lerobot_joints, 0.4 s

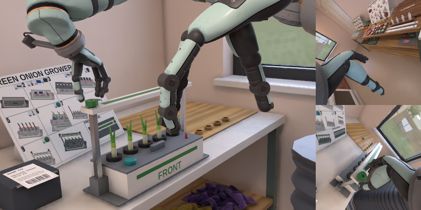R joints 95 64 -105 70 -126 140 -62, 463 -409 250, 1 0 -100, -88 -47 -1, 38, tips 12 14 105, 20 65 106, 5 65 105. L joints 71 48 -43 119 104 -131 119, 457 115 334, 0 0 -100, -100 0 0, 81, tips 13 10 103, 18 -89 104, 3 -90 105. Torso joints 357. Base. Camera 628 387 421, -37 -90 -25, -92 39 -5
{"right_j1.pos": 95.3, "right_j2.pos": 63.5, "right_j3.pos": -105.2, "right_j4.pos": 70.4, "right_j5.pos": -126.1, "right_j6.pos": 140.0, "right_j7.pos": -62.2, "right_grip.pos": 47, "right_thumb_x.pos": 12.4, "right_thumb_y.pos": 13.9, "right_thumb_z.pos": 104.7, "right_index_x.pos": 20.1, "right_index_y.pos": 64.6, "right_index_z.pos": 105.5, "right_middle_x.pos": 5.3, "right_middle_y.pos": 64.6, "right_middle_z.pos": 104.9, "left_j1.pos": 71.5, "left_j2.pos": 47.9, "left_j3.pos": -43.0, "left_j4.pos": 119.3, "left_j5.pos": 103.7, "left_j6.pos": -131.3, "left_j7.pos": 119.0, "left_grip.pos": 100, "left_thumb_x.pos": 12.7, "left_thumb_y.pos": 10.3, "left_thumb_z.pos": 103.3, "left_index_x.pos": 17.8, "left_index_y.pos": -89.0, "left_index_z.pos": 104.3, "left_middle_x.pos": 3.5, "left_middle_y.pos": -89.5, "left_middle_z.pos": 105.2, "t1.pos": 357.4, "forward.pos": 0.0, "left.pos": 0.0, "turn_left.pos": 0.0}

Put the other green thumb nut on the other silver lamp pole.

{"right_j1.pos": 95.8, "right_j2.pos": 63.4, "right_j3.pos": -106.2, "right_j4.pos": 70.3, "right_j5.pos": -125.2, "right_j6.pos": 139.4, "right_j7.pos": -61.9, "right_grip.pos": 47, "right_thumb_x.pos": 12.7, "right_thumb_y.pos": 14.0, "right_thumb_z.pos": 104.8, "right_index_x.pos": 20.3, "right_index_y.pos": 65.4, "right_index_z.pos": 104.7, "right_middle_x.pos": 4.9, "right_middle_y.pos": 65.3, "right_middle_z.pos": 105.0, "left_j1.pos": 72.5, "left_j2.pos": 49.2, "left_j3.pos": -44.9, "left_j4.pos": 119.4, "left_j5.pos": 102.9, "left_j6.pos": -128.6, "left_j7.pos": 118.3, "left_grip.pos": 100, "left_thumb_x.pos": 12.7, "left_thumb_y.pos": 10.3, "left_thumb_z.pos": 103.3, "left_index_x.pos": 17.8, "left_index_y.pos": -89.0, "left_index_z.pos": 104.3, "left_middle_x.pos": 3.5, "left_middle_y.pos": -89.5, "left_middle_z.pos": 105.2, "t1.pos": 360.7, "forward.pos": -0.1, "left.pos": 0.2, "turn_left.pos": 0.0}
